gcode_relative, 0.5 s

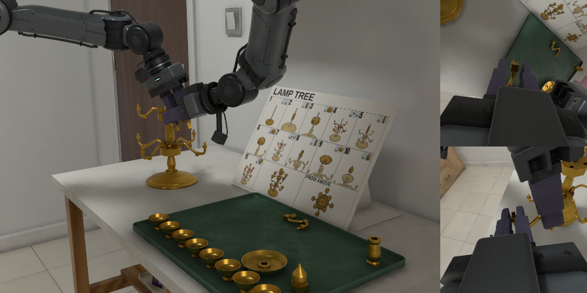R 274 15 230, -10 92 -38, 99 11 0, 11. L 327 27 222, 24 -34 -91, 11 -92 38, 25. Base. Camera -497 -855 450, 71 66 -25, 67 -74 -2

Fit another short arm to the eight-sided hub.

T1 G91 G1 X0.0 Y0.0 Z0.0 A0.0 B0.0 C0.0 S0.0
T2 G91 G1 X0.6 Y-0.8 Z-1.6 A0.0 B0.0 C0.0 S0.0
